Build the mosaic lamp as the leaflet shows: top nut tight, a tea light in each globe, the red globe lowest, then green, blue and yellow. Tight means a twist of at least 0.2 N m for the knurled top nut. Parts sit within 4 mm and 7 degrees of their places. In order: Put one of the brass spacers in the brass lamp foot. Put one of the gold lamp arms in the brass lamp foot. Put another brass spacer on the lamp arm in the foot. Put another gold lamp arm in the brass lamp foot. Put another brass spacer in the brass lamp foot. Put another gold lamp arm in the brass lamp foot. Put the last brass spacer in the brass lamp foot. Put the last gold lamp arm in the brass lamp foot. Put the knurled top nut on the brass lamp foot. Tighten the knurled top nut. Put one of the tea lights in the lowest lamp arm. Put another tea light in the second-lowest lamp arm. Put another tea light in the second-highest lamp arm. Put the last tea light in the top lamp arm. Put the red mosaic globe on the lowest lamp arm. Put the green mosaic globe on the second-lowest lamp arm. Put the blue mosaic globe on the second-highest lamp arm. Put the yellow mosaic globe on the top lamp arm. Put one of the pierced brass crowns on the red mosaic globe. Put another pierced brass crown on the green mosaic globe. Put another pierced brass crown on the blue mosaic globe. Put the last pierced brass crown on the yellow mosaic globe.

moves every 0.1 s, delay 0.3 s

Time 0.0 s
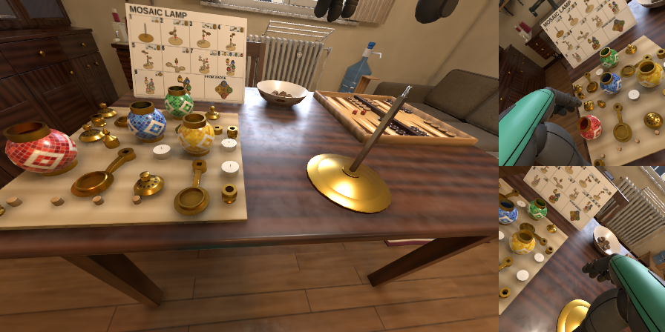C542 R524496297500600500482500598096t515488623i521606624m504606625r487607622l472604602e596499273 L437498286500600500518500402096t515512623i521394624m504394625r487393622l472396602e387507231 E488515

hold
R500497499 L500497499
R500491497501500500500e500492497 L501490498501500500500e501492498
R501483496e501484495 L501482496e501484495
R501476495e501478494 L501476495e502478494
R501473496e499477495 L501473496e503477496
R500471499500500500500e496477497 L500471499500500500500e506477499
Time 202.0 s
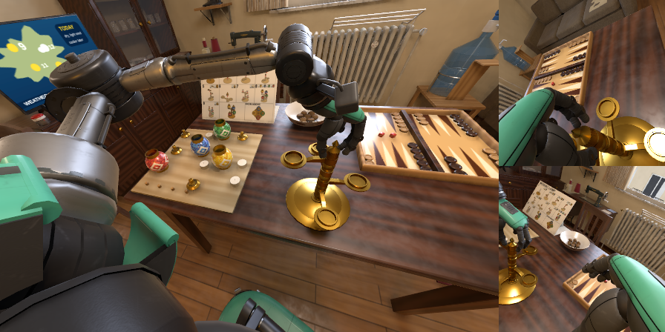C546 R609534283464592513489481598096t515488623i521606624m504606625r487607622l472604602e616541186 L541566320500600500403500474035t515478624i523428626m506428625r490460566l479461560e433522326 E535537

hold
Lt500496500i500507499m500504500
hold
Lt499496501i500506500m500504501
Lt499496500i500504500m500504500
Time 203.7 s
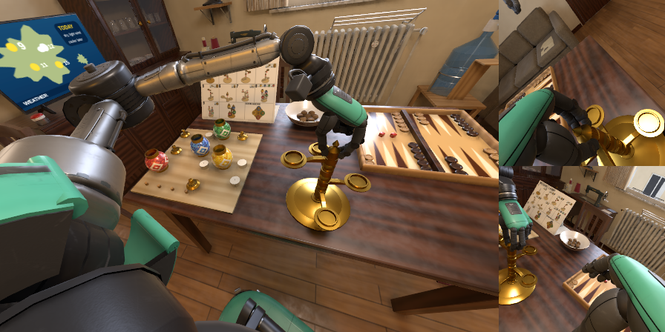C546 R609534283464592513489481598096t515488623i521606624m504606625r487607622l472604602e616541185 L541566320500600500407500538016t522469624i524438626m506439624r490460563l479461557e436527327 E535537

Lt489472488l500499498
Lt488473488r500499497l500499498
Lt496480493i498513496m500509496r500499499
Lt496493498i499504499m500503499r500500501l500501500
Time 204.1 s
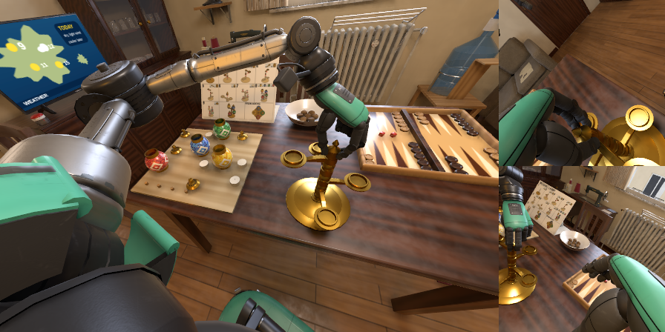C546 R609533283464592513489481598096t515488623i521606624m504606625r487607622l472604602e616541185 L541566320500600500416500555014t524468624i524438625m506440624r490460559l479461554e440527328 E535537

Lt500501500i500499500m500499500l500501501
Lt499501500i500499500m500498500
Lt499502500i500499500m500498500
Lt499502500i500498500m500498500
Lt497506500i500494499m500494500r500500501l500500501
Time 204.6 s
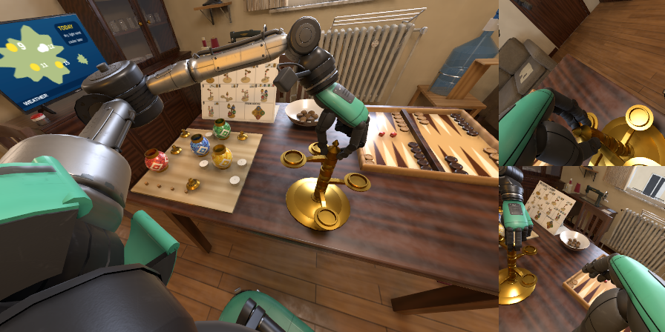C546 R609533283464592513489481598096t515488623i521606624m504606625r487607622l472604602e616541185 L541566320500600500416500555017t525469624i524437626m506439624r491460559l479461553e440528328 E535537

Lt494508500i500491499m500489500r500500502l500500503
Lt493506501i500493500m500492501
Lt495503500i500497500r500500502l501501502
L500498499t497501500r500500502l501500502
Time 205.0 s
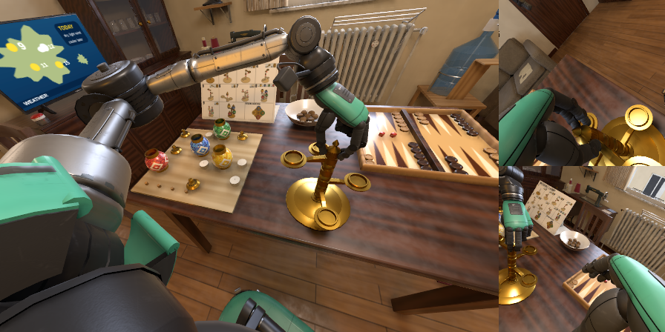C546 R609533283464592513489481598096t515488623i521606624m504606625r487607622l472604602e616541185 L541566320500600500417500555024t524473624i524433626m506435625r491460559l478461554e440527328 E535537

L500494499t498501500
L500488499r500500502l500500502
L500482500t499500500r500500502
L499479500l500500501
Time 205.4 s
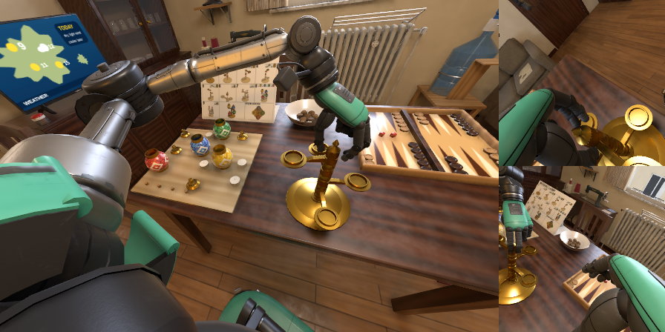C546 R609533283464592513489481598096t515488623i521606624m504606625r487607622l472604602e616541185 L541566320500600500417500555037t517479624i524427625m506427625r491460562l479462557e440527328 E535537

L500478500r499500502l500499501
L500480500
L500488500r500500501
hold
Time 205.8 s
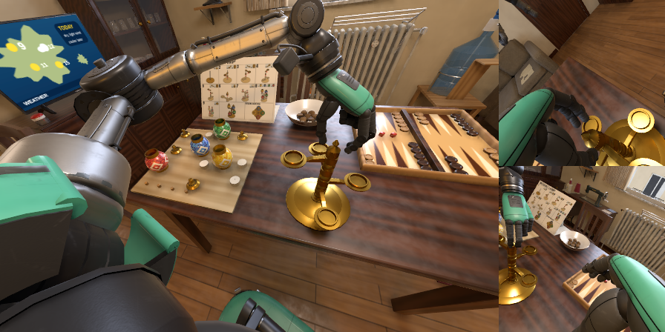C546 R609533283464592513489481598096t515488623i521606624m504606625r487607622l472604602e616541185 L541559320500600500417500555037t515479624i524427625m506427625r491460564l479462559e441525328 E535537

hold
hold
L495495503500497500500t500495500i500504500m501505500
L490491508500494500500
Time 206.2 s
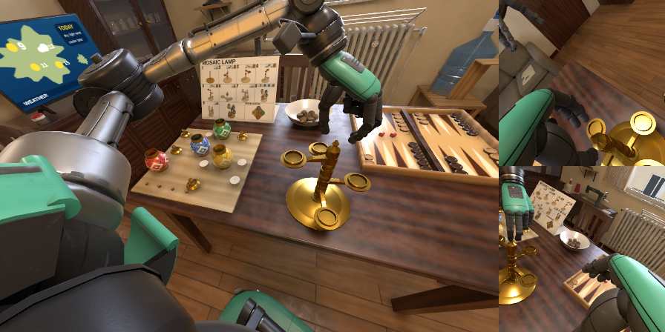C546 R609533283464592513489481598096t515488623i521606624m504606625r487607622l472604602e616541186 L541554320500600500417500555037t515479624i524427625m506427625r490460566l479461560e442524328 E535537

L482495514500490500500t500495500i500504500m500505500
L476503518500487500500t500496500i500504500m500506500
L472510521500485500500t500496500i500504500m500506500
L471515522500485500500t499496500i500504500m500506500e466504489
